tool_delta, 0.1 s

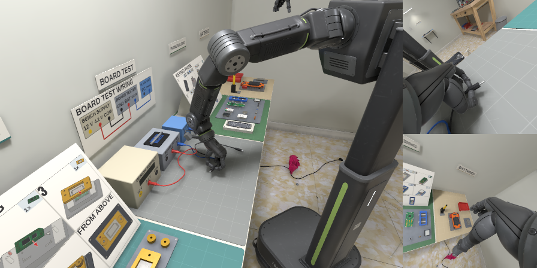R 407 77 1333, 0 100 0, -46 0 89, 81, tips 13 -10 103, 18 89 104, 3 89 105, -11 90 102, -24 88 86. L 47 568 677, -9 98 -18, -88 0 47, 1, tips 15 -28 90, 17 -47 92, 5 -38 53, -9 -35 47, -18 -34 43. Base. Camera 596, 0 52 85, 100 1 0

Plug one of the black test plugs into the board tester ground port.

R500500500500500500500 L509514501495501522499t502494498i500506497m500500500r500500500l500499500 B500500500
